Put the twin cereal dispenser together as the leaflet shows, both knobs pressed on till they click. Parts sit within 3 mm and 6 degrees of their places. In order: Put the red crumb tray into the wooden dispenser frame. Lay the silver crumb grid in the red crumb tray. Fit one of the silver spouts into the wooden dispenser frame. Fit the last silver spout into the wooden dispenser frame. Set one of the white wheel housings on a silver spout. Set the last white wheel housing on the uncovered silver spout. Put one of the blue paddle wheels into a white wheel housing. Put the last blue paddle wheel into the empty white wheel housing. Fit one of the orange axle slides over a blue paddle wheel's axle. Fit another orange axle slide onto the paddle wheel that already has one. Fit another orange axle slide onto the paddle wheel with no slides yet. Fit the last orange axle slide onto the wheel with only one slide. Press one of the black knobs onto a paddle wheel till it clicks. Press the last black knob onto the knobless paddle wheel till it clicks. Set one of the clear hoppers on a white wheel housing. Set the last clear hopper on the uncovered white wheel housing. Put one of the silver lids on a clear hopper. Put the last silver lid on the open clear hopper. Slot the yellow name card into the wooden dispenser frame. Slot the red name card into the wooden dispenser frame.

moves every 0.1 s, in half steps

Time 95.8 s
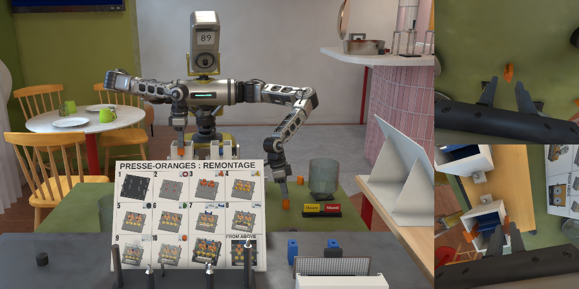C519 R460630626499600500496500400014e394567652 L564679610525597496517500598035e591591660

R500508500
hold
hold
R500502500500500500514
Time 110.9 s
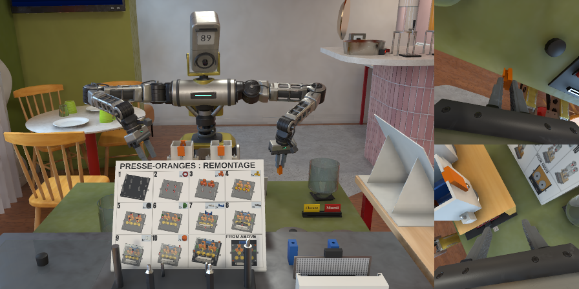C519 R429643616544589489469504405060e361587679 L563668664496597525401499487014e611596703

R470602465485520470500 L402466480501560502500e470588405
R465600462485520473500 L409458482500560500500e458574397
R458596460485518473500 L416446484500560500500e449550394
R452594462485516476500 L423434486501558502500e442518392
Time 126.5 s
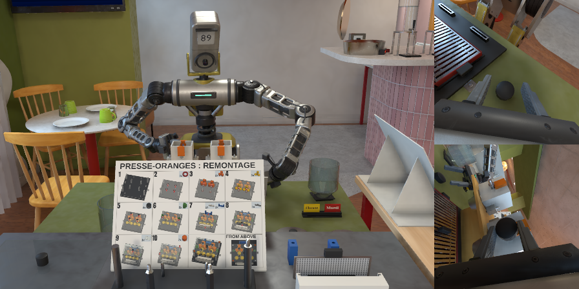C519 R461641653574487434483401501041e379640748 L542681645464564568588500547059e591610663

R500500500499500498515
R500500500500500500514
hold
hold
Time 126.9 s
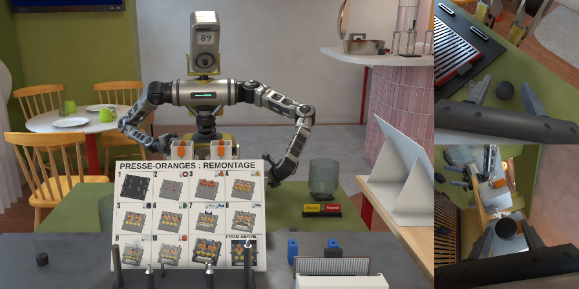C519 R461641653574487434483401501055e379640748 L542681645464564568588500547059e591610663

R500500503 L500504500
R500500516 L504516499
R500500531 L507530496499500498500
R501500536 L506538498
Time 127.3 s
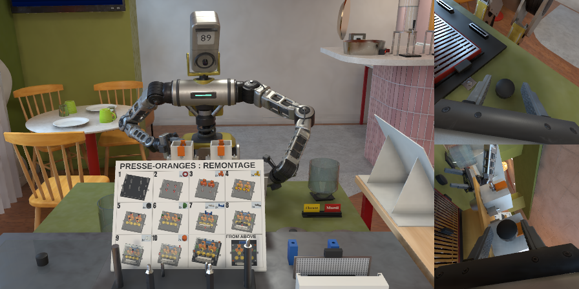C519 R461641656574487434483401501055e380638752 L543685644464564567588500547059e590612663

R502500530 L502538499
R501502517 L500526500
hold
hold
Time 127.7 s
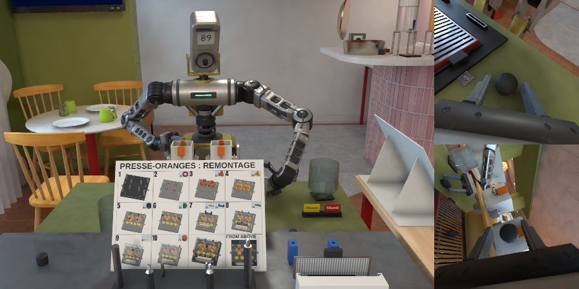C519 R461641660574487434483401501055e382635756 L543690644464565567588500547059e588615662

L500498500500500500473
hold
hold
hold
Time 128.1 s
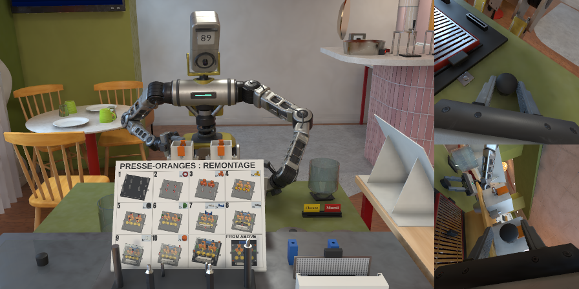C519 R461641660574487434483401501055e382636756 L543690644464565567588500547041e588615662

hold
hold
R490500503504480505500 L499482498
R478504508511460509500 L499460498500496500500
R467510510512448514500e394428399 L495436494497476503500
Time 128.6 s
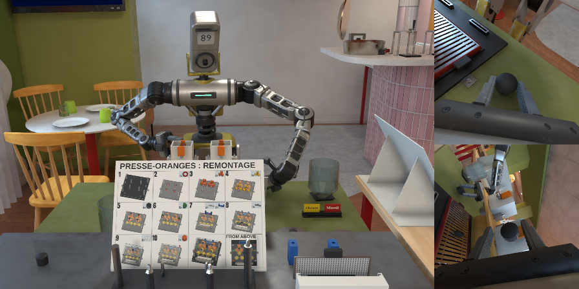C519 R458641661585493448488401493055e371630748 L543684644462565566587500550041e590613663

R462516511512444514500e413426398 L492420494491456505500
R458522512511442517500e435430395 L492410491488444508500
R452528512508442519500 L492408491488440508500
R449532511506442519500 L492408488488438505500
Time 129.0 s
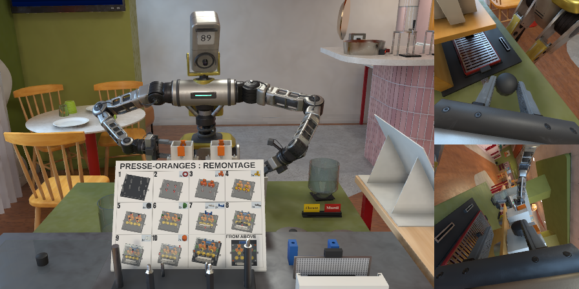C519 R448646664599507488506401485055e356616727 L541666642437568539559509580041e603603679

R448532513506444519500 L492408488487440503500
R451530513503448519500e500510445 L495416488488448502500
R457526511500454516500e500504445 L499428490491454502500
R458526509499456514503e501498439 L499432490491456502500
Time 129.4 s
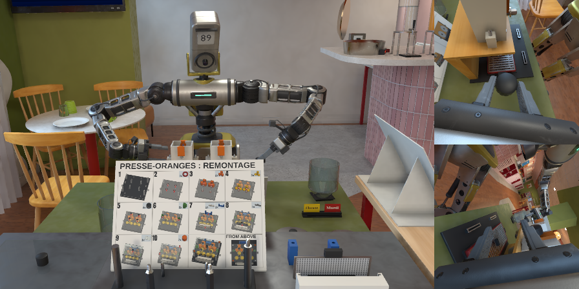C519 R438653666595519524523403488055e355615714 L540649640428569507525517595041e610595697

R452526509497454515500e504500439 L501428489489452499500
R447526508497450518492e509508440 L502422490487448498500
R443528507496446519500e518522440 L504416489489446496500
R441530505494444518497e523530444 L504412486489442496500
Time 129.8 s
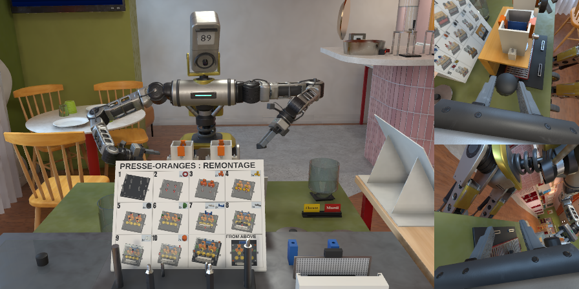C519 R427659668577532556537407502047e357617701 L541631637434570473488525596041e611591714

R440526501491442518500e524520438 L506416485489440493500
R441520492489440517500e523502431 L508424485491440489500
R444512480487440516500e523486425 L514438483496442485500
R446504470487442516494e526478423 L519450479499442483500
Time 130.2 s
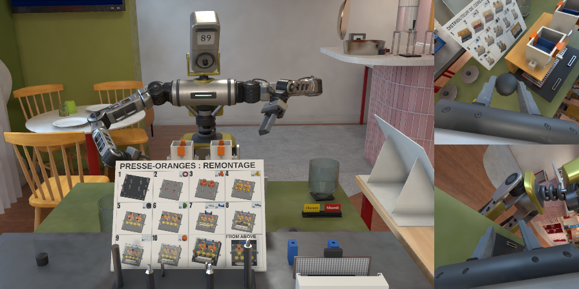C519 R414662665543544579543413526041e362618687 L543616634459573445452534581041e611590720

R451496460484444516500e525458424 L520462478503444482500
R455492457483448511500e523436425 L520470480506448482500
R456488451483448511500e526424428 L524474482507448481500
R452486446481446511500e531426434 L527472482509446479500e483494384
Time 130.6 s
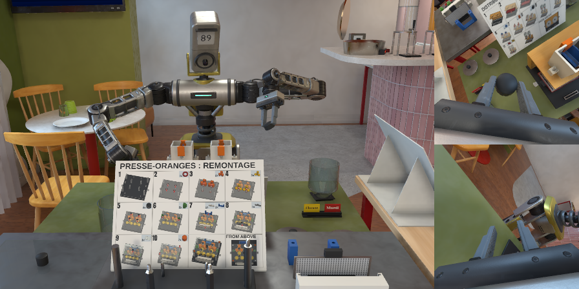C519 R404660656506556582535422551041e367606671 L548610630492578438430540559041e611590703

R453484438481444511495e536434443 L527472482512444480500e469480377
R458484428479444510500e538444449 L524476485513442481500e460478379
R468486425480446507497e541448455 L518486490514444483500e455476394
R476486426480450504500e539446462 L510494497513448484500e458456423
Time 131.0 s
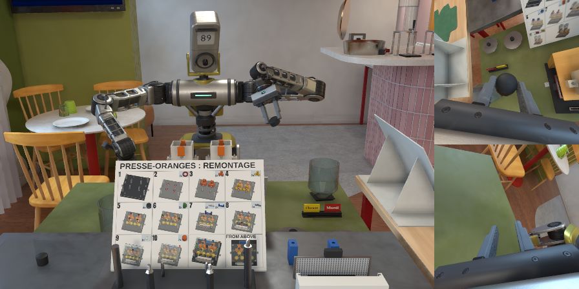C519 R396657641471567569515432572033e375594660 L553605627526582449417546531041e604586679

R482486426480452504500e538448468 L504498502510450487500e461430451
R486486418479450502500e536460475 L498504507508448488500e456408467
R488486408477448501500e530472480 L493512511507444486500e447404469
R490486401476446499500e524478485 L489518515506442485500e436412465
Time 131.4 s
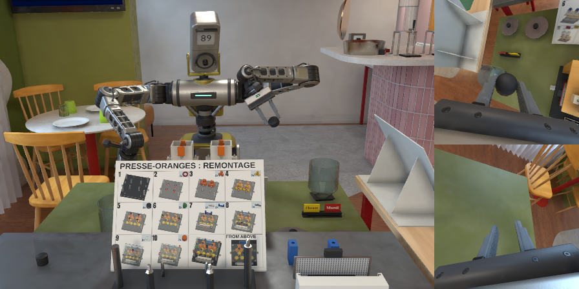C519 R392654622450575543487445582033e382585655 L552607629551580469416554500041e594568670

R492484397476444497503e516478491 L484522519507440486500e430428460
R493484396476442494500e509480498 L481524521507440486500e427444460
R495484395475442492496e501484502 L478526521508440488500e425452464
R496486393477444491500e497490505 L476524521509440489500e421454472
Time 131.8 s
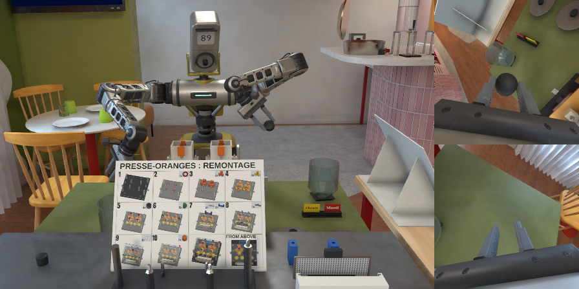C519 R391651600443582506450460577031e385581653 L548612633566575500429563468041e578555662

R497486398480446488500e492492506 L476522521509442489500e424458478
R498490433485464492500 L483514514505462493500e450474487
R499496474 Le482490497
R503500497499498498500
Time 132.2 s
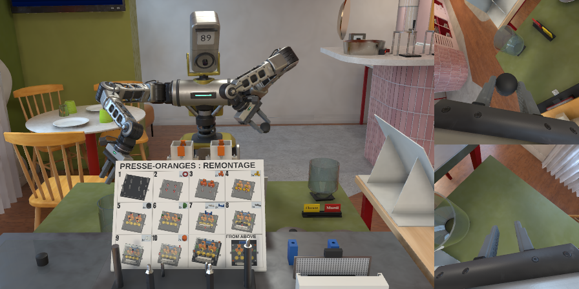C519 R391649589447584487434468568031e384580654 L545614635567572517440567455041e567549659

hold
hold
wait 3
R500502503
hold
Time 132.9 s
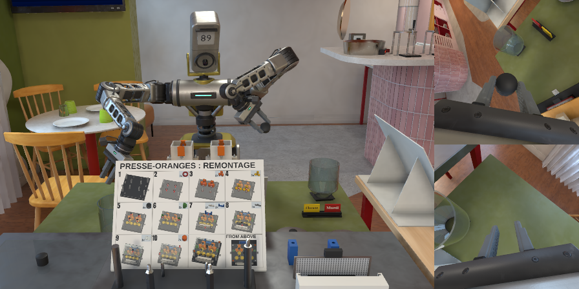C519 R391649589447584488434468568031e384580654 L545614635567572517440567456041e567549659

hold
hold
R504490458492476494500 L486510509506474498500
R506480417483452486500 L473518518512450492500
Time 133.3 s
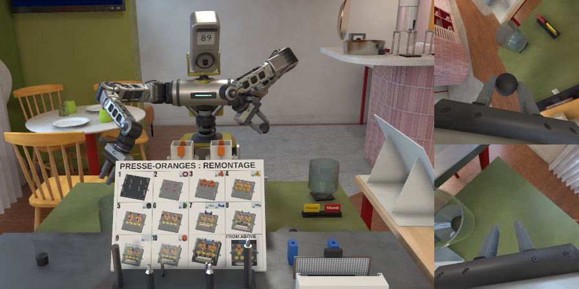C519 R391648583452585478425473561031e384580654 L543615637565571527447568450041e566550657

R506478398480442483500 L467522520515440493500
R507482400485442482500 L468522521515440493500
R510490403486442480500e500518497 L468522521515440496500
R509500409486444480500 L468522521515440496500
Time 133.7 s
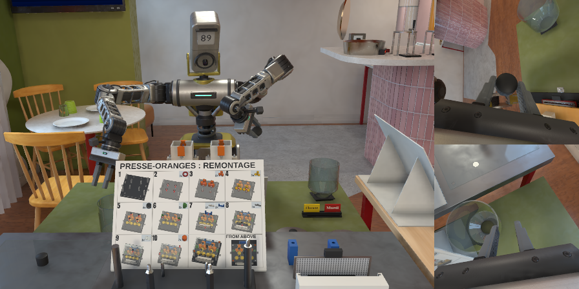C519 R393645563478586454404490527031e382583655 L536620641549563561475577441041e561556651

R508512423487450482500 L467518523515440496500e500522487
R506520440491458484500 L468518524516440497500e515530490
R504514465495476491500 L465518524516440497500e540552492
R502506487497490497500 L467518526517440499500e554560499
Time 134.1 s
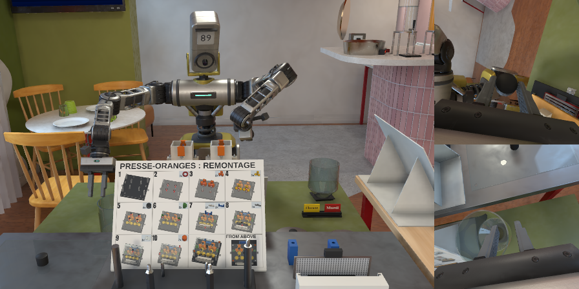C519 R394648552498585447400500503031e385590652 L529624646518553583503584445041e564564648

L469516526516440500500e559556508
L467514526517440501500e561548516
L466514521517440501500e563550522
L466514518517442504500e561542529
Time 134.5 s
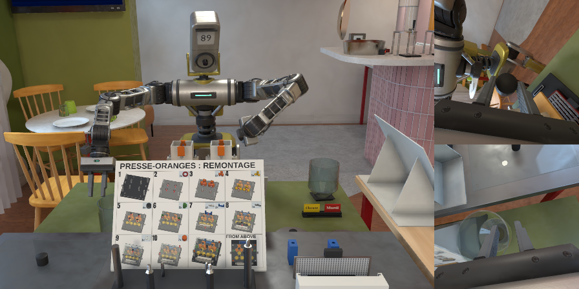C519 R394648552499585447400500502031e385591652 L522627651480543588523590462041e577575651

L466514516516440507500e569548541
L466514516515440508500e566542547
L469516513513440510500e566544557
L469514513512440511500e567554567
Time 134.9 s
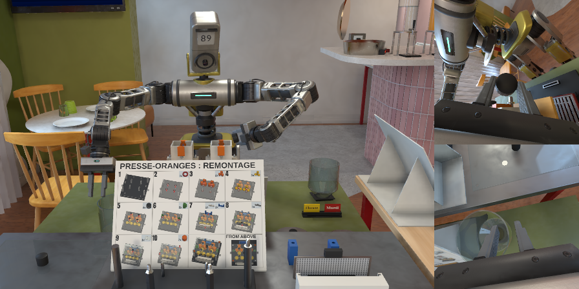C519 R394648552499585447400500502031e385591652 L515630654441531575529594484041e591584661

L471514512513440512500e567562577
L474514509512440514500e560558586
L475514508509444514500e548550585
L475514508506448513500e540550587
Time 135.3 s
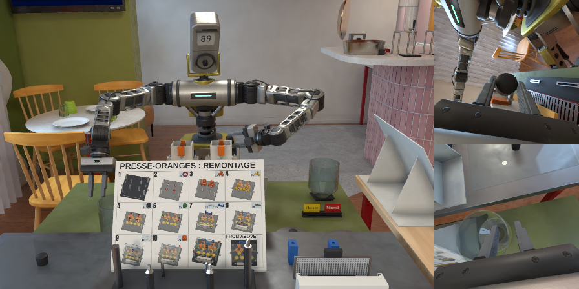C519 R394648552499585447400500502031e385591652 L509633656413519545522597503041e603596678

L481512506502456512500e527536572
L488510505502468509500e518524555
L490504503501476507500e509524542
L490504503501478507500e510518539
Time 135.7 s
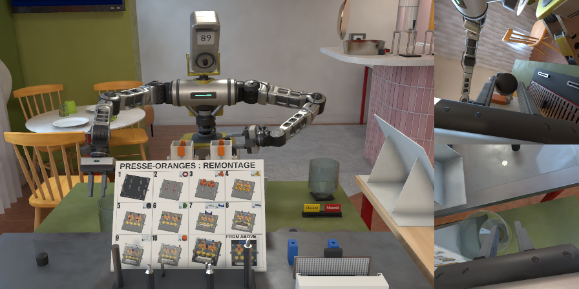C519 R394648552499585447400500502031e385591652 L506635657404512524515599509041e608603690

L493506504501478507500e509518542
L491504502502478506500e505522540
L493506501502478506500e504520539
L493506501500480506500
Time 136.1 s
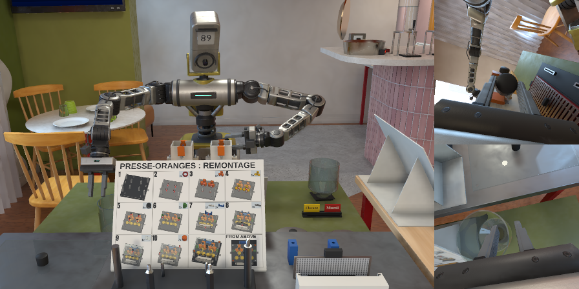C519 R394648552499585447400500502031e385591652 L505636657401508508509599512041e609607699

L494506502500480506500
L494506502500480506500
L494506502501480507500
L493506501499476508500
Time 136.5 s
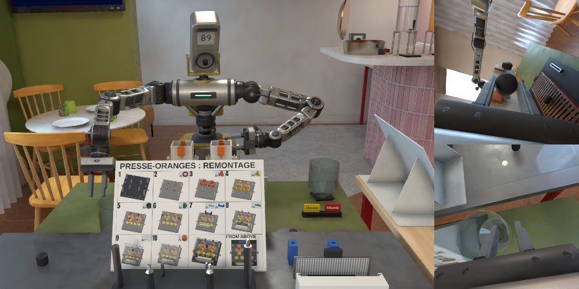C519 R394648552499585447400500502031e385591652 L503637658400503493502599512041e609611706

L490506503499470508500
L490508503498466510500
L490508503498464510500e470558588
L490510498496454511500e442580620
